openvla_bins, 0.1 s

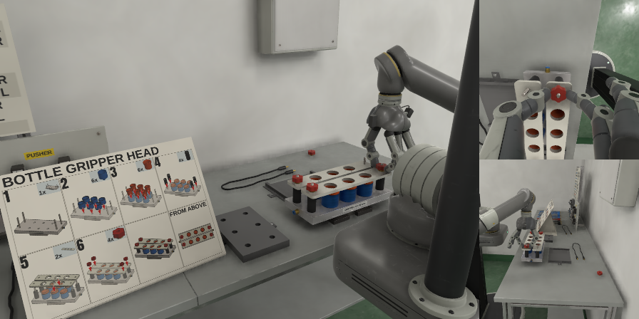R 416 11 1038, 4 93 36, 46 30 -84, 25, tips 0 -27 176, 30 94 176, 0 22 178, -30 94 177. Base. Camera 524, -4 -93 -36

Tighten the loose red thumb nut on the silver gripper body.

128 128 128 128 128 128 20 128 120 131 128 128 128 128 141 133 128 128 128 128 128 128
